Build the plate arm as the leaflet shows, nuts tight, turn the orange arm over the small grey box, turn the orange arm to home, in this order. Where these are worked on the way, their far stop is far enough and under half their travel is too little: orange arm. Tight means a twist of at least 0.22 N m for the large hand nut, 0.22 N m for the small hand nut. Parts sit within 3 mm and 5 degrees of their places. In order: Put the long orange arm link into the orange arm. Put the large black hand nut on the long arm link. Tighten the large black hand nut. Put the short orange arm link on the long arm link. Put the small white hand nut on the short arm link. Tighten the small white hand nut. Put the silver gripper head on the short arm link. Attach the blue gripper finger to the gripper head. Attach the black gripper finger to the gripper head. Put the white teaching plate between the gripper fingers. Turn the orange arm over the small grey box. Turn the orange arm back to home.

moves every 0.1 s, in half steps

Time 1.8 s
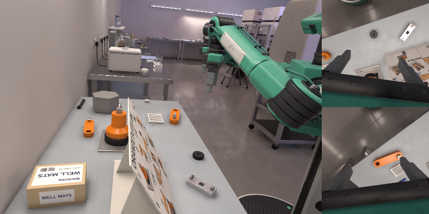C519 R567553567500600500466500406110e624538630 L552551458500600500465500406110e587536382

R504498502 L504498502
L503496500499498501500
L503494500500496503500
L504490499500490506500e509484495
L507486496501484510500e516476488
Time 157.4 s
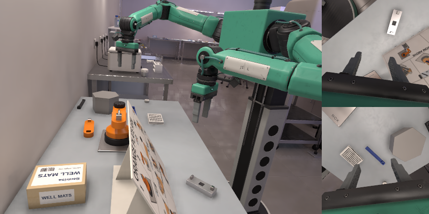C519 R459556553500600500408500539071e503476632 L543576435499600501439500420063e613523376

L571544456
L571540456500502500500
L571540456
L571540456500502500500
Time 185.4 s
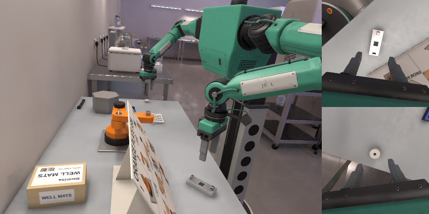C519 R487606629501600500420501439058e540501686 L547596411500600501437500423061e622502371

R503502500
R503508500
R503518500
R503526500500500503503
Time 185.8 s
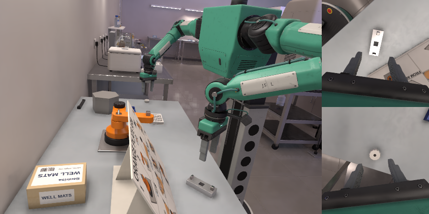C519 R487609628501600500421501439058e538501685 L547596411500600501437500423061e622502371

R504530502
R504532502501500501494
R504536499
R504538499
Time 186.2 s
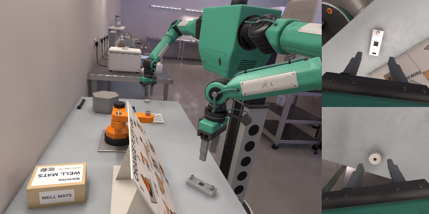C519 R488617628500600501420500439054e533501684 L547596411500600500437500423061e622502371

R503538500499500501500
R500536500
R501532501e478514491
R501528501
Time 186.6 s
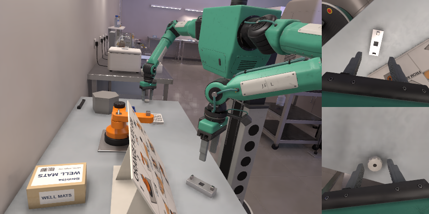C519 R488624628499600500421499439054e527503682 L547596411500600500437500423061e622503371

R503520503500500500503
R501510501
R500504500500500500495
hold
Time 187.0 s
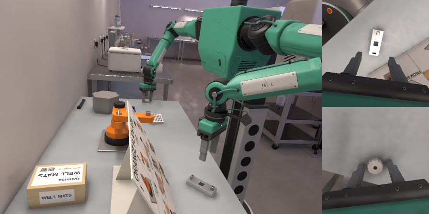C519 R487627629500600500421500439052e525504681 L547596411500600500437500423061e622503371

hold
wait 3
R503498500500500500490
R504500499500500500460
R503500497500500500460
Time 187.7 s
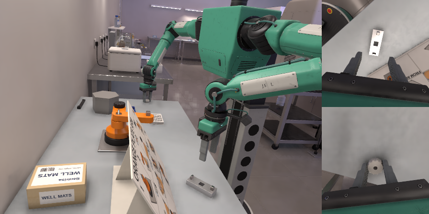C519 R488627628500600500420500439033e525504681 L547596411500600501437500423061e622503371

R501500499500500500467
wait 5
R503500500
hold
hold
hold
R501490501
R501476501500498500500
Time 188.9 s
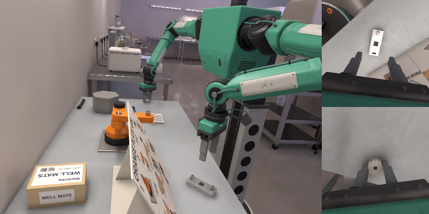C519 R488626628500600500420500439033e525504681 L547596411500600501437500423061e622503371

R501454499
R502436496500498500500
R502418496500498500500
R500410494500496500500
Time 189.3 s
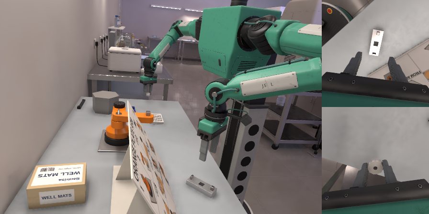C519 R488611628500600500422500438033e535502684 L547596411500600501437500423061e622503371

R499410484
R495414472500496500500
R496426452501492499500
R498438436501488499500
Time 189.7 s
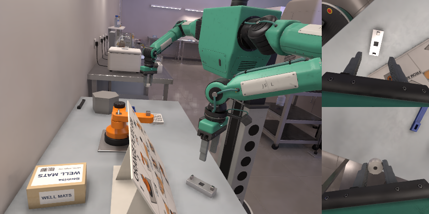C519 R487595620500600500425500434033e541501686 L547596411500600500437500422061e622503371

R499452422500488500500
R497460415500488500500
R498464412500488500500
R499466414499488499500
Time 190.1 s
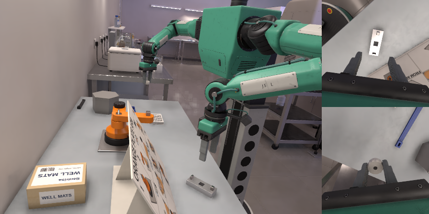C519 R486587603500600501431500428033e527501682 L547596411500600500437500423061e622503371

R498464412499490499500
R495462412499490501500
R498462412499488501500
R498464412500488500500
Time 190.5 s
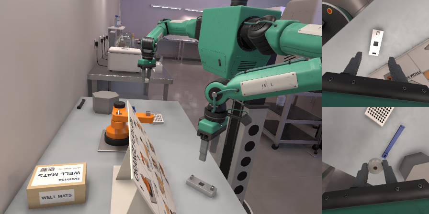C519 R485579584500600500437500423033e510501673 L547596411500600500437500423061e622503371

R497464415500488500500
R493464416500488500500
R495464415500490500500e422484428
R497464415499490499500 Le499502499
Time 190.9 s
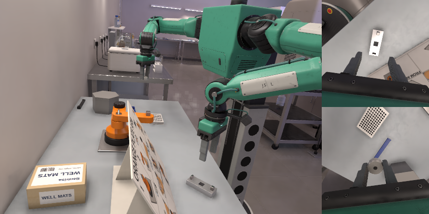C519 R483571566500600501443501418033e492499659 L547595411500600501437501422061e622502371

R499466414497488500500e431482420
R497468415499488501500 Le503510500
R493462413499488501500e440474411
R495470415500490500500 Le500508500
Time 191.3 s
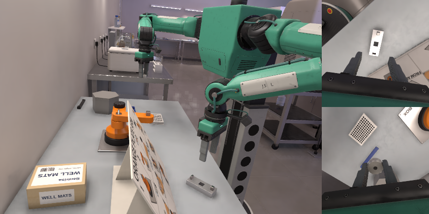C519 R482564548500600500450500413033e479496642 L547595411500600501437501423061e622502371

R489470412500490500500e451480409
R490480413500488500500
R485478410499488501500
R488486410499488499500
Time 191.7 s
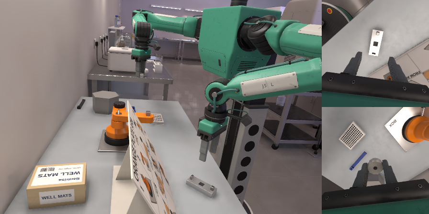C519 R479561529500600501457501410033e469493623 L547596411500600501437500423061e622503371

R488488410499488499500
R489488412499488501500
R489488412499490501500e484492409
R488488410499490501500
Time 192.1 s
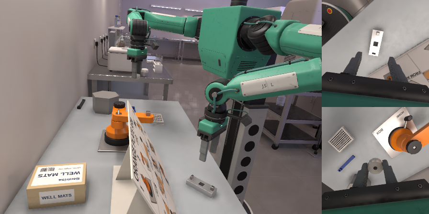C519 R476558510500600501465501406033e464492603 L547596411500600501437500423061e622503371

R485488407499488501500
R484488406499488501500
R485490407499488501500
R486490409499488501500
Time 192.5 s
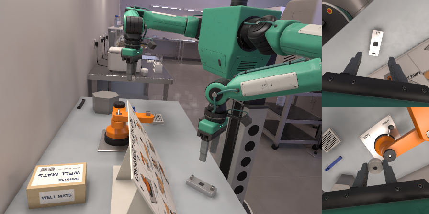C519 R473556489500600501473501404033e463492584 L547596410500600501437501423061e622503371

R486490412499490501500
R485488413499490501500
R486490415499488501500
R486490415499488501500
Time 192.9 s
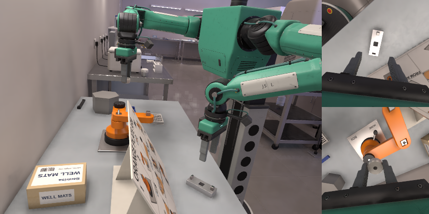C519 R470555470500600501481501402033e466492566 L547596411500600501437501423061e622503371

R489492415499488501500
R492496415500490500500
R499510422
R504520434499498501500
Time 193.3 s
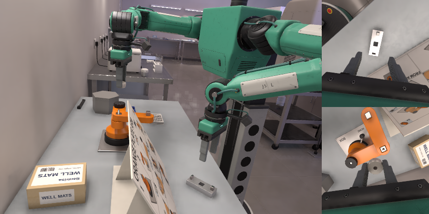C519 R468556453501600501487501401033e472494547 L547596410500600501437501423061e622503371

R504518455
R502508476
R500502492
hold
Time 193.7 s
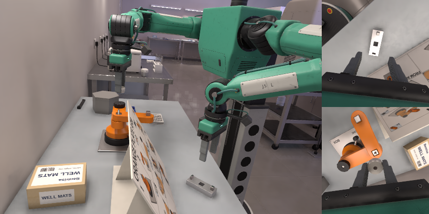C519 R468558447500600500487500401033e475496540 L547596411500600501437500423061e622503371

hold
hold
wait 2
R501498507
hold
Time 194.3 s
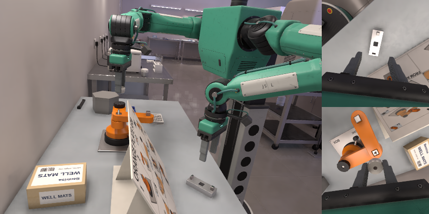C519 R468558448500600500487500401033e475496541 L547596410500600501437501423061e622503371

hold
hold
R503502503
R503506503
R501514501
